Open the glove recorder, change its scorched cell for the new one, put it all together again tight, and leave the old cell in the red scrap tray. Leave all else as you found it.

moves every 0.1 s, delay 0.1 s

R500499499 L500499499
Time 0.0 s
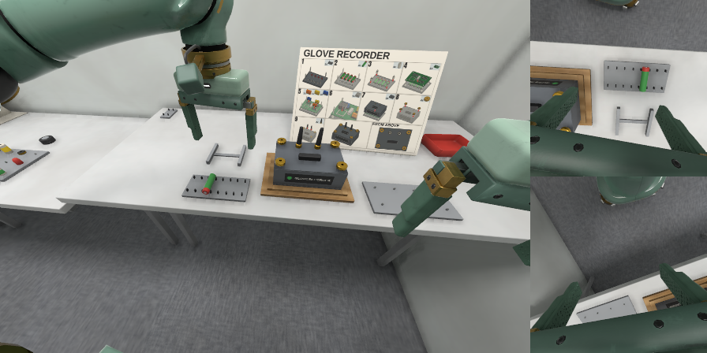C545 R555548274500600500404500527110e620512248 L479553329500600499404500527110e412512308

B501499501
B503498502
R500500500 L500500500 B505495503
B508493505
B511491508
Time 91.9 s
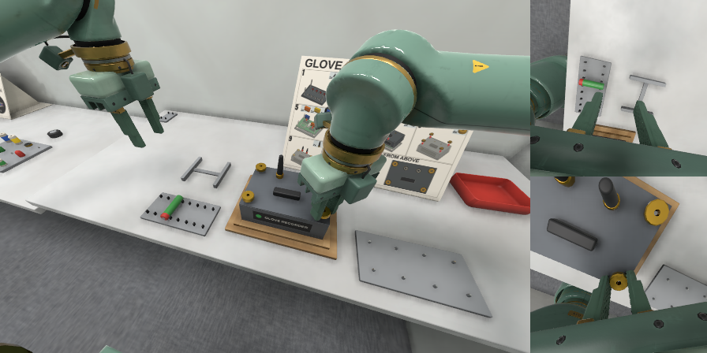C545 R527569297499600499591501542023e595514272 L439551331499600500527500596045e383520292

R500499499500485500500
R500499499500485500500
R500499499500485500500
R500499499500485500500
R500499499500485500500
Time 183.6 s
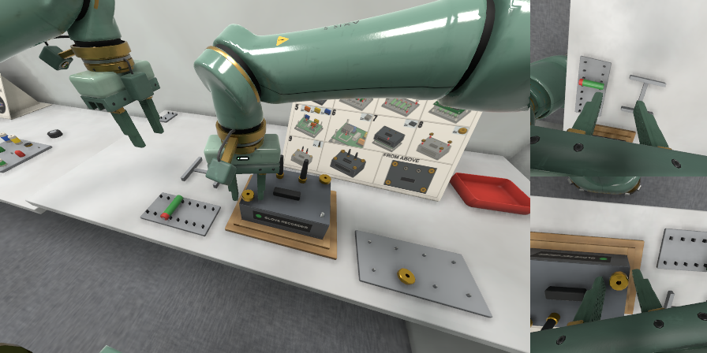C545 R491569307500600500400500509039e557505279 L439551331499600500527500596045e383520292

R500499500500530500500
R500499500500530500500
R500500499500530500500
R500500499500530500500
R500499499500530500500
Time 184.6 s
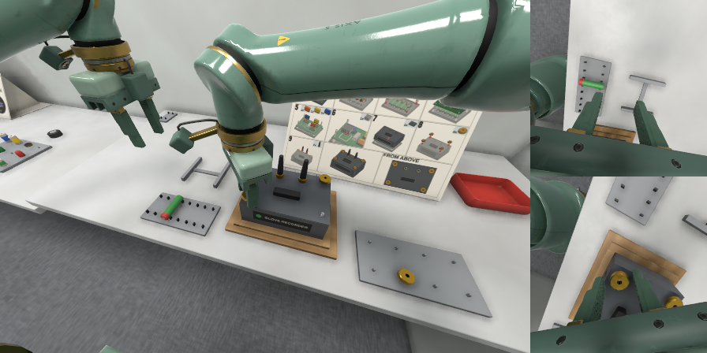C545 R491569307500600500469500595039e557505279 L439551331499600500527500596045e383520292

R500499500500530500500
R500500499500530500500
R500500499500529500500
R501499499500529500500
R501499500500530500500
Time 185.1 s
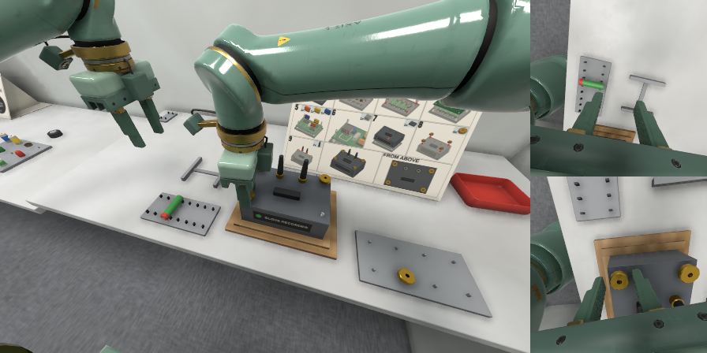C545 R491569307499600499525501597039e558505279 L439551331499600500527500596045e383520292

R500499500500530500500
R500500499500530500500
R500500499500530500500
R500499499500530500500
R500499500500530500500
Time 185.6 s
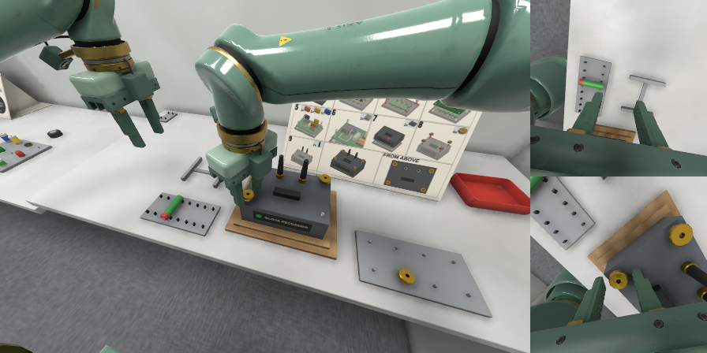C545 R491569307499600500571501571039e558505279 L439551331499600500527500596045e383520292

R500499500500530500500
R500500500500530500500
R500500499500527499500
R500500499500516499500
hold
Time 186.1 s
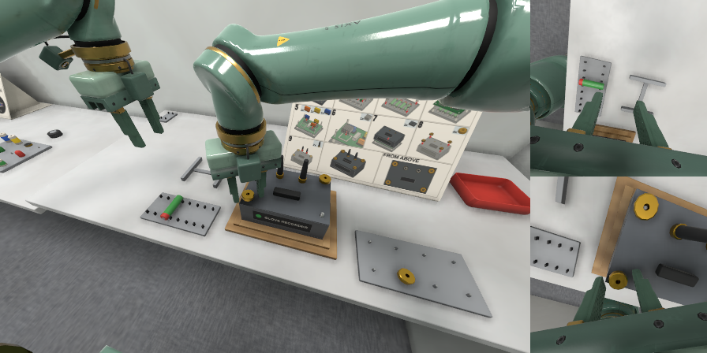C545 R491569307500600500597500525039e557505279 L439551331499600500527500596045e383520292

hold
hold
R499499499
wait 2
R500499500500500501496
hold
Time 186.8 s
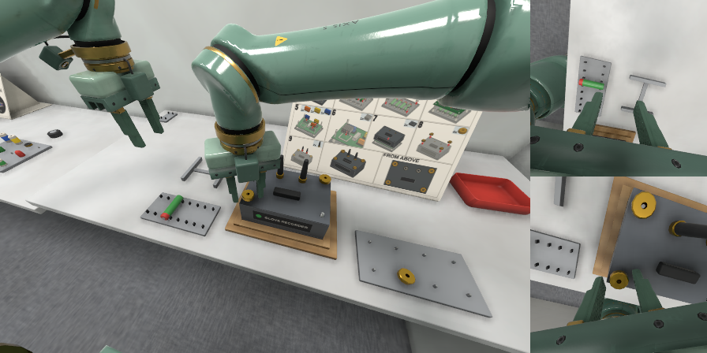C545 R491569307500600500597500524039e557505279 L439551331499600500527500596045e383520292

R501500499500500500496
hold
R500499499500500500496
hold
R500499500500500500496
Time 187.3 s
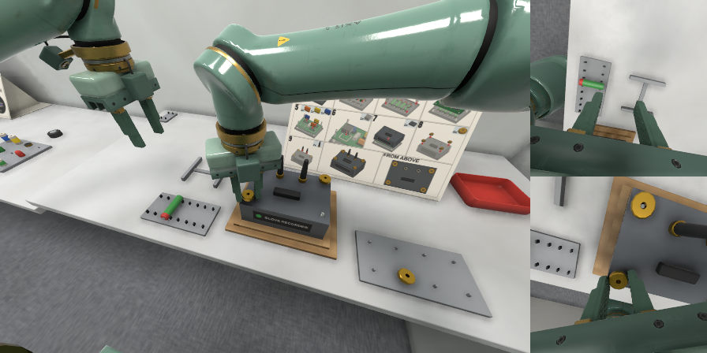C545 R491569307499600500597501524027e557505279 L439551331499600500527500596045e383520292

R500500500
R500500500500500500496
hold
hold
hold
R500500499
hold
hold
hold
hold
hold
hold
hold
R500499499
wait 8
R500499499500498500500
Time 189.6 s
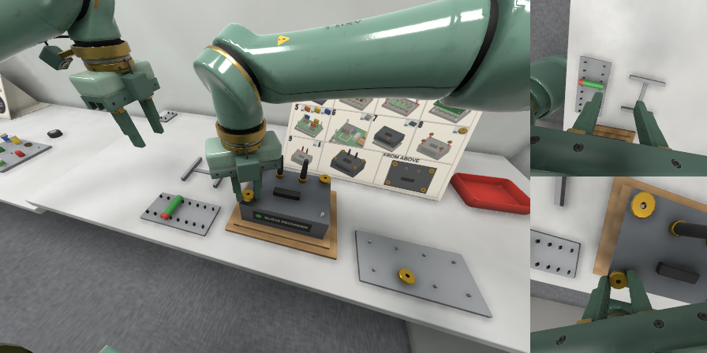C545 R491569307499600500597501524025e557505279 L439551331499600500527500596045e383520292

R500499499500493500500
R500499499500488500500
R500499499500485500500
R500499499500485500500
R500499499500485500500
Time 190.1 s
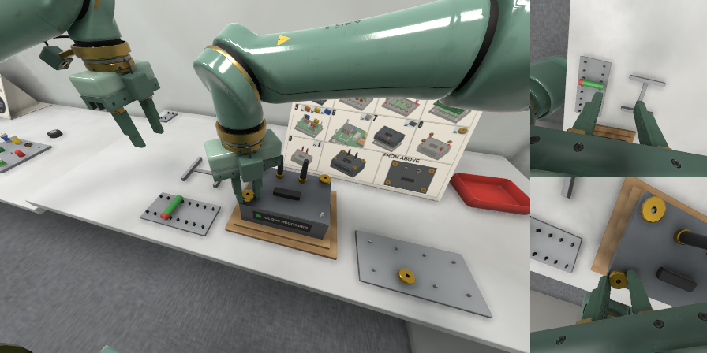C545 R491569307499600499592501539025e557505279 L439551331499600500527500596045e383520292

R500499499500485500500
R500499499500485500500
R500500500500485500500
R500500500500485500500
R500499499500485500500
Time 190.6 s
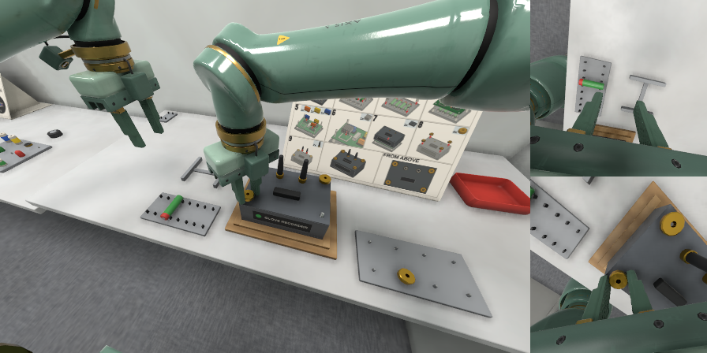C545 R491569307500600499577501564025e557505279 L439551331499600500527500596045e383520292

R500499499500485500500
R500499499501485500500
R500499499501485500500
R500499499500485500500
R500500499499486500500
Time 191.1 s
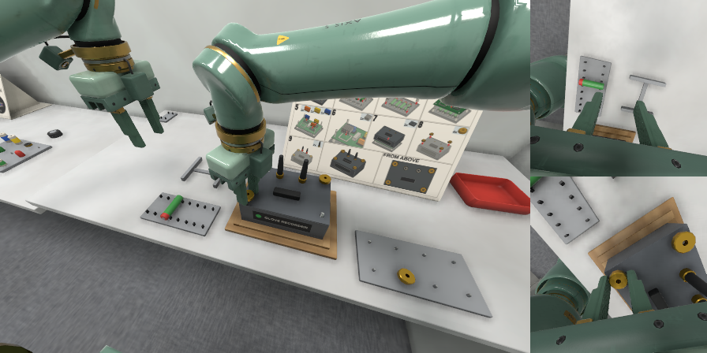C545 R491569307500600500552500585025e557504279 L439551331499600500527500596045e383520292

R500500499500486500500
R500499499500485500500
R500499499500486500500
R500499499500492501500
hold
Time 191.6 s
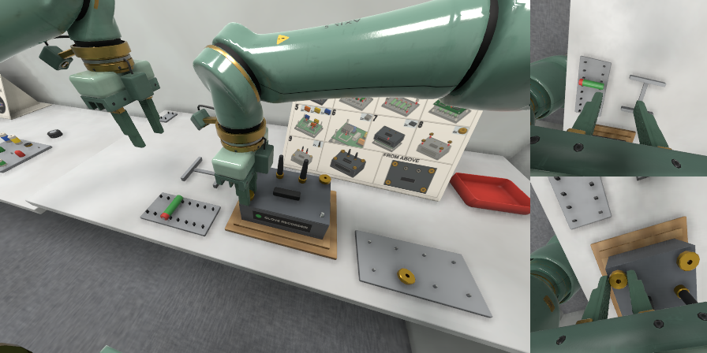C545 R491569307500600500530500595025e557504279 L439551331499600500527500596045e383520292

R500500499500500500500
hold
R500499499500497500500
R500499499500483500500
R500499499500470500500
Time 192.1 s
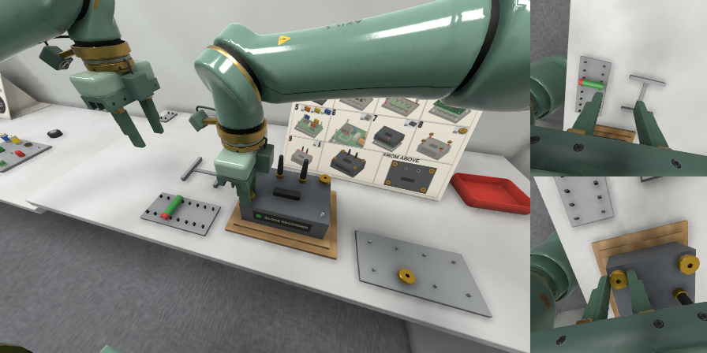C545 R491569307500600500526500597025e558505279 L439551331499600500527500596045e383520292

R500499499500465500500
R500499499500464500500
R500499499500464500500
R500499499500464500500
R500499499500464500500
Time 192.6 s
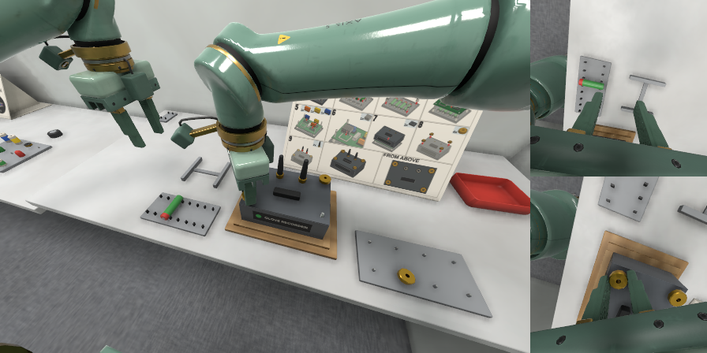C545 R491569307500600500462500593025e557504279 L439551331499600500527500596045e383520292

R500500499500464500500
R500500499500464500500
R500499499500464500500
R500499499500464500500
R500499499500464500500
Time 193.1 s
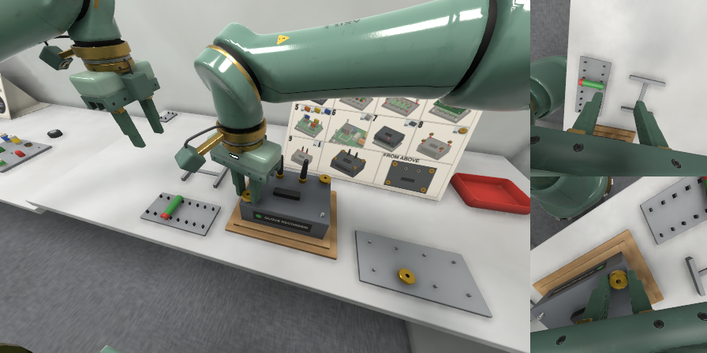C545 R491569308500600500412500547025e557504279 L439551331499600500527500596045e383520292

R500499499500464500500
R500499499500464500500
R500499499500468500500
R500499499500481500500
R500499499500494500500
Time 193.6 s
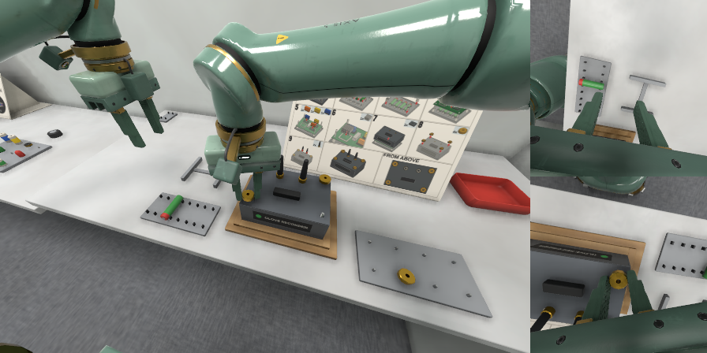C545 R491569307500600500402500482025e557504279 L439551331499600500527500596045e383520292

hold
hold
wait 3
R500498499
hold
R500498499
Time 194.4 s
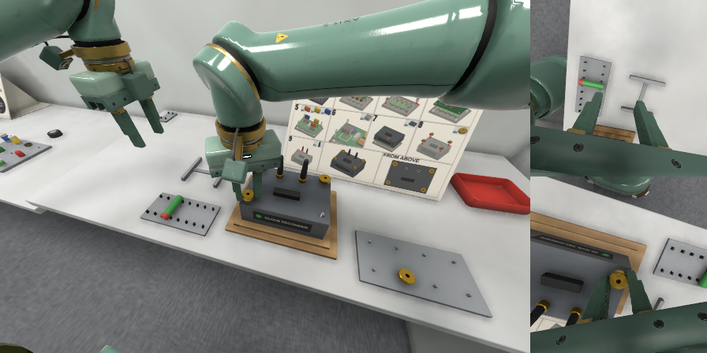C545 R491569307500600500403500476025e557504279 L439551331499600500527500596045e383520292

R500498499
hold
hold
R500498500
hold
R500498499
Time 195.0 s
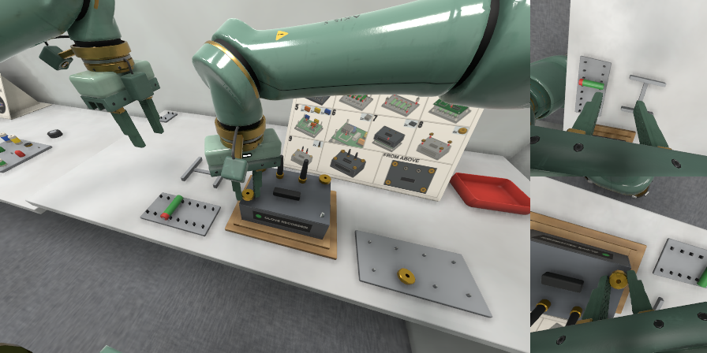C545 R491568308500600500403500476025e557504278 L439551331499600500527500596045e383520292

hold
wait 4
R500498499500500500504
R500490499
R501481499
R507481497501504499500
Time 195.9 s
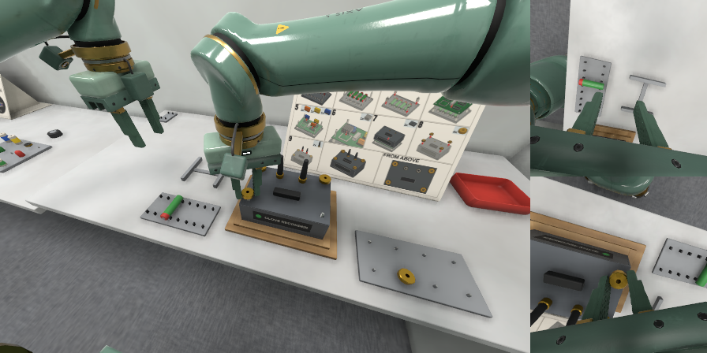C545 R491566307500600500403500476025e557503278 L439551331499600500527500596045e383520292

R513486494501509499500
R517492491500512500500
R520497490500514500500
R522500490500515500500
R522500490499515500500
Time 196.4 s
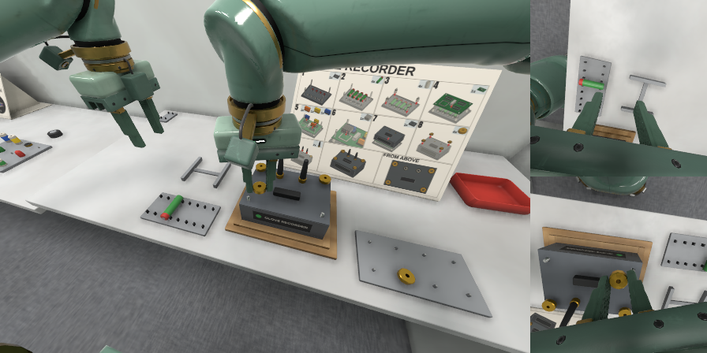C545 R498560304500600501400500494024e564498275 L439551331499600500527500596045e383520292

R522500489499515500500
R521500489500515500500
R521500490500515499500
R522500490500515499500
R522500490500515500500
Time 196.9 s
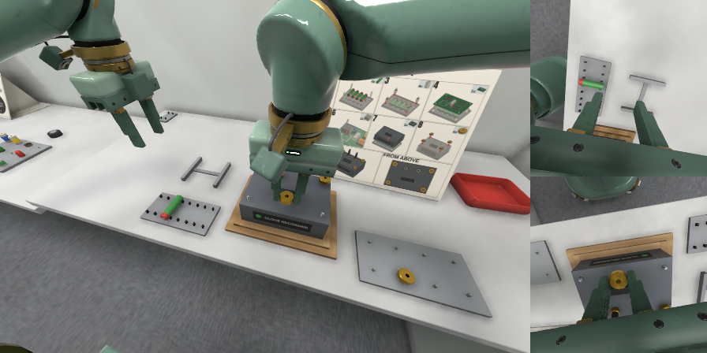C545 R511560298501600501403500526024e579497271 L439551331499600500527500596045e383520292

R522500490499515500500
R522500490499515500500
R521500490500515500500
R521500489500515499500
R521500489499515499500
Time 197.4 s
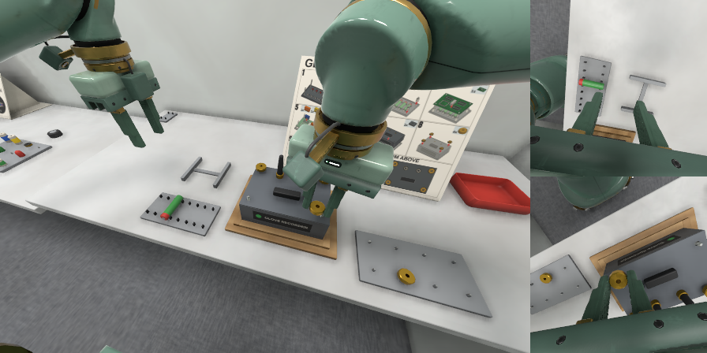C545 R522561294500600501413500550024e589498266 L439551331499600500527500596045e383520292

R521500489499515500500
R521500489500515500500
R521500490500515500500
R521501490500515500500
R520504489500515499500
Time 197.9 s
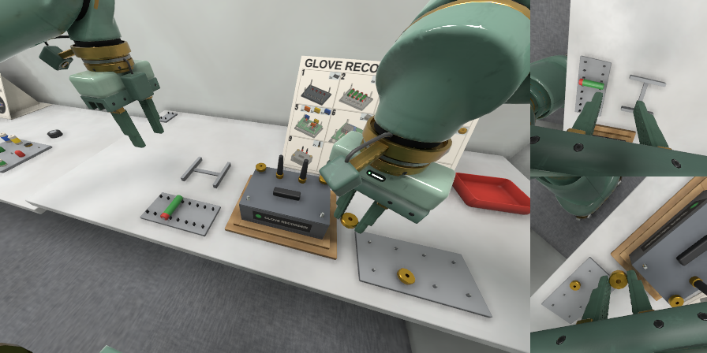C545 R534561288500600500432500573024e600498259 L439551331499600500527500596045e383520292

R519506489500515499500
R518511490500515500500
R516516490500515500500
R515518490500515500500
R514519491500514500500
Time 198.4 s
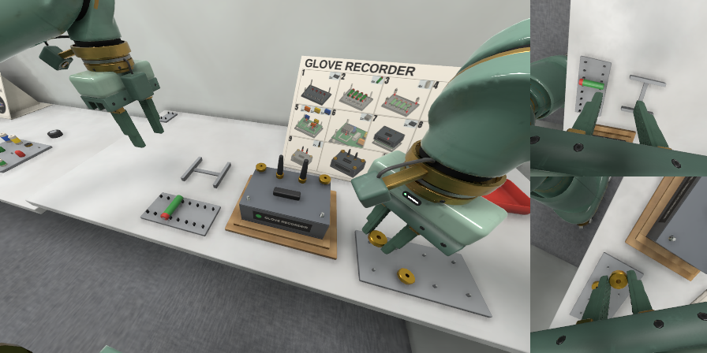C545 R545567282501600500456500590024e610502252 L439551331499600500527500596045e383520292

R512522492500512500500e510510494
R510524494500510500500
R505524496
R501520499500502500500
R500511500
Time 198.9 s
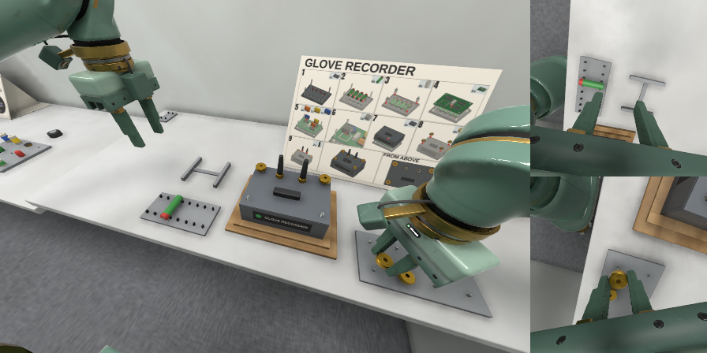C545 R550580279500600500475500597024e615510251 L439551331499600500527500596045e383520292

hold
hold
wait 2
R500500499
R500502499
R500503499
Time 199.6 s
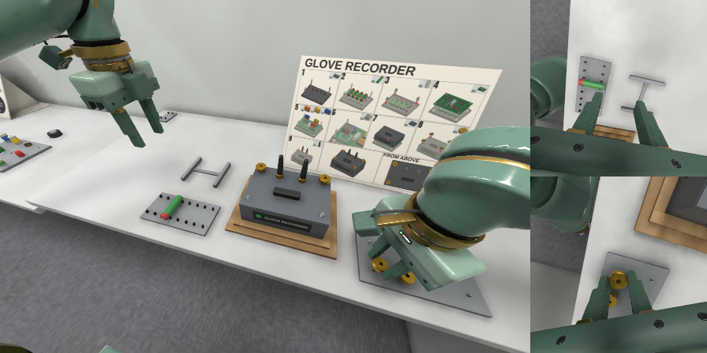C545 R550582279500600500475500597024e615511251 L439551331499600500527500596045e383520292

R501503500
R501503500
R500503499
R500503499
R500503500
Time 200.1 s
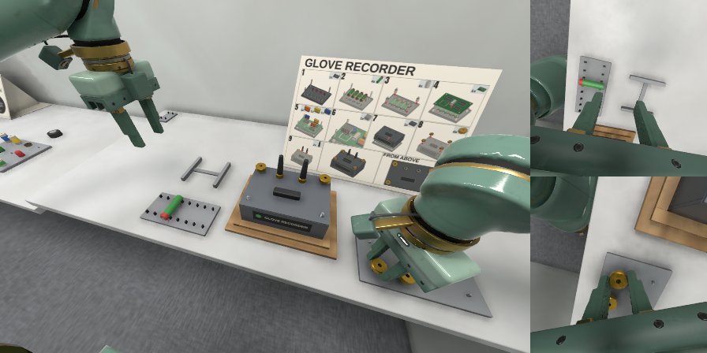C545 R551584279500600500475500597024e615512251 L439551331499600500527500596045e383520292

R500503500
R500503499
R501504499
R501504500
R500500500
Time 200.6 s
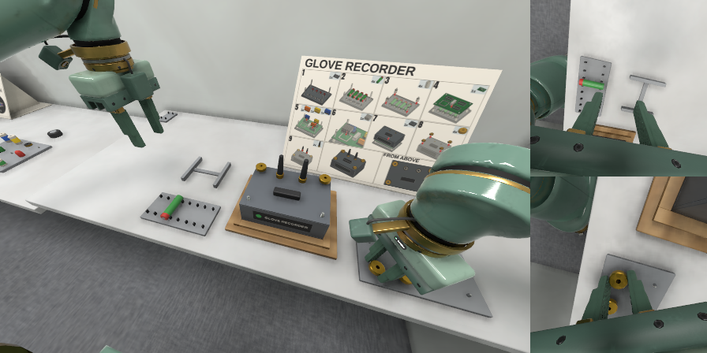C545 R551587279500600500475500597024e616513252 L439551331499600500527500596045e383520292

hold
hold
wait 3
R501499500500500500514
R501499500500500500513
hold
